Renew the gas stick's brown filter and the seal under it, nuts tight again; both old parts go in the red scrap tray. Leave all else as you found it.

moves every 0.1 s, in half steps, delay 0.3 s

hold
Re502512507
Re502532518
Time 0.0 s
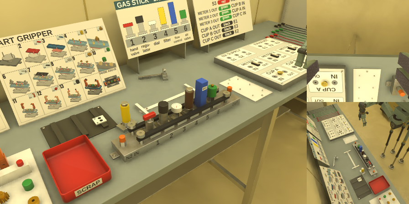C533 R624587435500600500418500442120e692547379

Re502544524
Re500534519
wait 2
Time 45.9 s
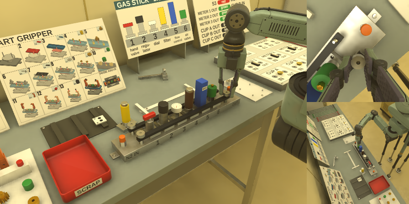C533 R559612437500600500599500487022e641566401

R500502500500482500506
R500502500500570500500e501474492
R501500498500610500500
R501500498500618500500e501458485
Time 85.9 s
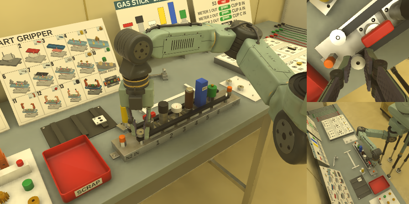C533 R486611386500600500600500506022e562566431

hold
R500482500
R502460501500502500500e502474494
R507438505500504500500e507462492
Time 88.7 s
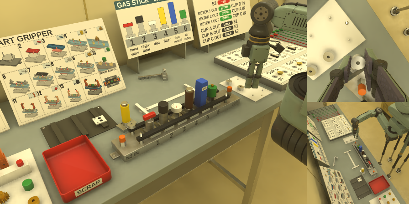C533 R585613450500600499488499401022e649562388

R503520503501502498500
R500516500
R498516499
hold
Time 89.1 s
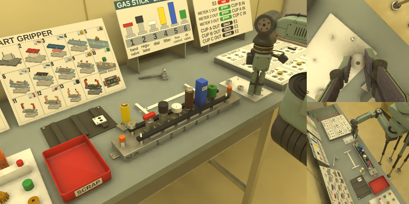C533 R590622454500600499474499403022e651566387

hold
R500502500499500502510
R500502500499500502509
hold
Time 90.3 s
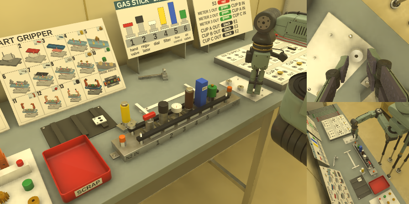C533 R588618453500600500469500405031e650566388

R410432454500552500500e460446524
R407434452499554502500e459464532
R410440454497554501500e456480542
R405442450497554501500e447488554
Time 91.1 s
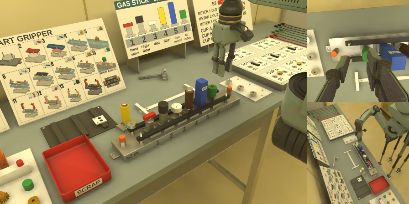C533 R550588434500600501411500454031e634546399

R391506443499554502500e409492553
R393508443499554502500e401504552
R392514445499554502500e394518554
R393518448499552502500e390522548
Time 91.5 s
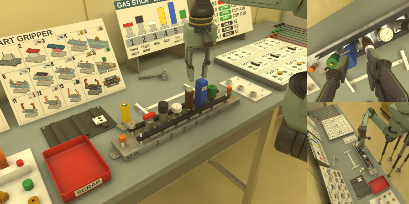C533 R527587421501600501400501493031e617543411

R394522446499554502500e386512534
R393522443499554502500e383516525
R398526447499552502500e390506510
R408530453499548502500e405494498
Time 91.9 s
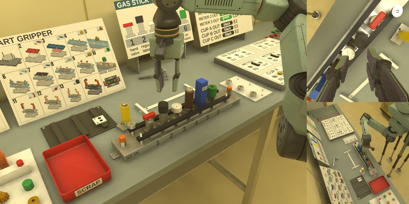C533 R503590409501600500406501533031e594545423

R433536466501536503500e434496496
R460542482501522503500e465504498
R481546493
R494546500
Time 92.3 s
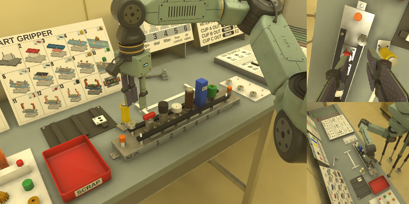C533 R482596398501600500424501565031e569545425

R500540500499500502500
R500532500
R502526501
R502524501
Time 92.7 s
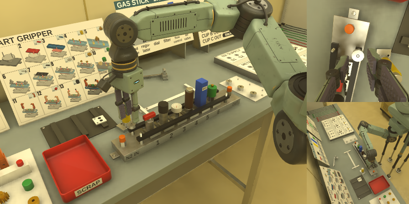C533 R478606396501600500429500570031e563548426

R499514502
R500504500500500500484
hold
hold
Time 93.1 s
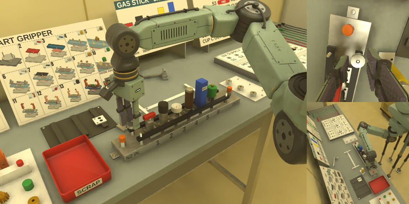C533 R478612396500600500429500570031e564551427

hold
hold
hold
hold
hold
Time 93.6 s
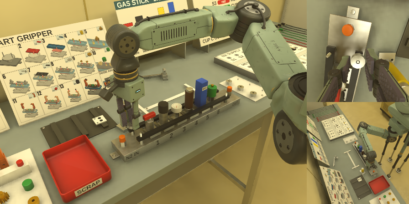C533 R478612396500600500429500570023e563551427

hold
R499500502500500500490
hold
hold
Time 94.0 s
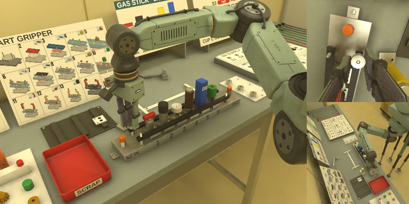C533 R478612396500600500429500570022e563551427

hold
hold
R497500501500450500500e498512506
R497500501500402500500
R497500501500384500500e493540513
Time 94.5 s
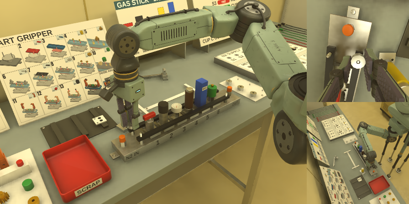C533 R478612396500600500429500570022e563551427

R497500501500380500500
R497500501500384500500e495532509
R497500501500382500500
R498500499500380500500
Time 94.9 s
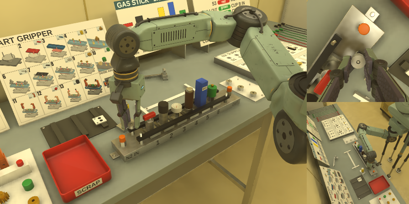C533 R478612396500600500402500519022e563556429

R498500499500380500500e494532506
R498500499500380500500
R498500499498380499500e500500500
R498500499498380499500e503490499
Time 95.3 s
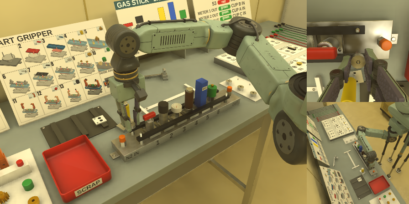C533 R478612397500600500423500436022e561564431

R500500500500382500500
R500500500500394500500e499506502
R500500500500414500510e505482498
R500500500500492500506
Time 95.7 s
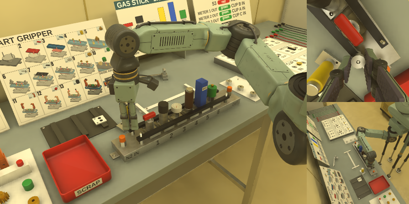C533 R478612397500600500503500400022e560566431

R500500500500574500500e508476496
R500500500500610500500e509464493
R500500500500618500500
R500500500500618500500e509468493
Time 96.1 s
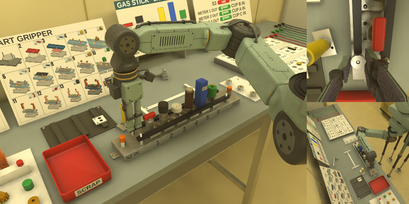C533 R478612396500600500549500413026e561564431

R500500500500616500500
R500500500500618500500
R500500500500616500500e505490498
R500500500500616500500
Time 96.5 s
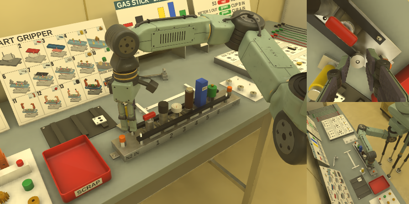C533 R478612396500600500466500406028e562557429

R500500500500620500500e502502501
R500498500500616500500
R500500500500616500500e502500501
R500500500502608501500e501506503
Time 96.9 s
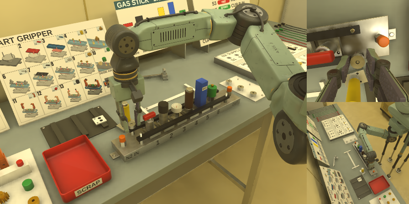C533 R478612396500600500405500468028e563553428

R500500500502586501487
R500500500500506500500
R500500500500426500500
R499500502500388500500e494534511
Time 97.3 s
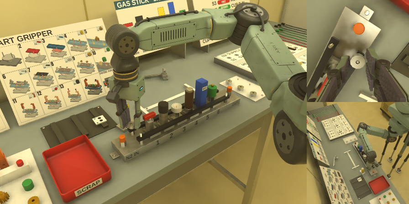C533 R478612396500600500414500551028e563553428

R499500502500380500500
R499500502500380500500e495534509
R497500501500380500490
R497500501500380500500e494530506
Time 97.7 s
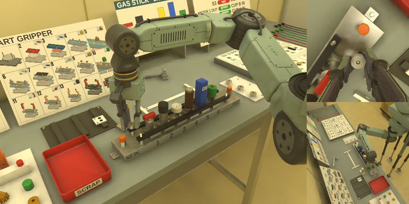C533 R478612396500600500402500520023e562558429

R497500501500380500500
R498500499500380500500e499506502
R498500499500384500500e503492499
R498500499500380500500
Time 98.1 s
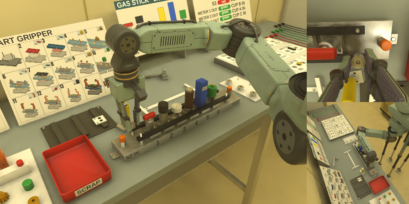C533 R479612396500600500423500436022e561565431

R498500499500382500500e500502500
R498500499500390500500e503488499
R498500499500414500510
R500500500500492500506e501492498
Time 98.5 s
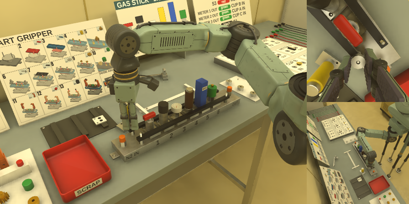C533 R478612397500600500502500400022e560567431

R500502500500576500500e506474496
R500500500500612500500
R500500500500618500500e508470494
R500500500500618500500e509466493
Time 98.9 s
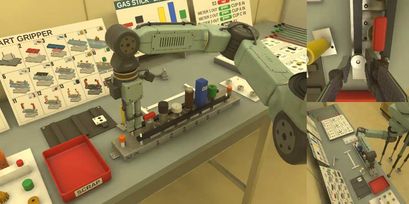C533 R478612397500600500550500414027e560566431

R500498500500618500500e510462491
R500500500500616500500
R500500500499618502500
R502500501499616502500e505492498
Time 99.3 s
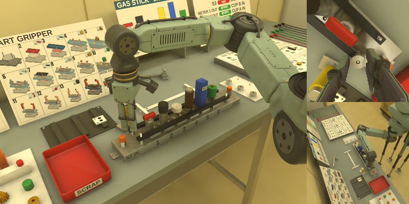C533 R478612396500600500466500406028e562559429

R502500501500618500500e502500501
R500500500500616500500e499506502
R498500499500614500500
R498500499500606500500
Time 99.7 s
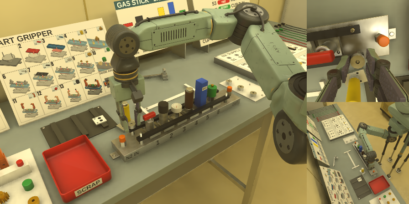C533 R478612397500600500405500467028e563553428

R500498500500586500487
R500500500499506502500e504498499
R500500500499424502500e499522508
R499500502500390500500
